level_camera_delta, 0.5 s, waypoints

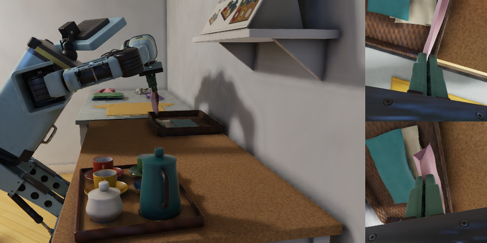R -132 184 1672, 19 98 4, -97 19 -18, 2. L -166 184 1861, 19 98 3, -97 19 -18, 2. Base. Camera 378, 0 20 98, 100 0 0

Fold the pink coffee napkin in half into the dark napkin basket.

R592507502503499481499 L592506502504499480499 B500500500
